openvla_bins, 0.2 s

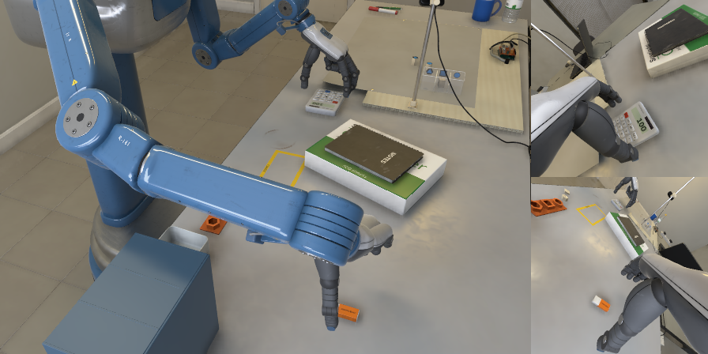R 143 189 858, 16 81 57, 36 -58 73, 136, tips 21 -22 171, 30 155 173, 5 156 174, -17 157 169, -40 153 142. L 192 -286 1500, 2 79 62, -93 -21 30, 117, tips 21 3 177, 34 -136 178, 9 -135 178, -14 -57 94, -31 -55 85. Camera 1529, -1 -78 -62

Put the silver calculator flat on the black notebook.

128 128 128 128 128 128 255 128 128 128 128 128 128 128 128 128 128 128 128 128 128 128 128 132 130 128 128 128 220 128 129 128 128 127 128 128 128 128 128 128 128 128 128 128
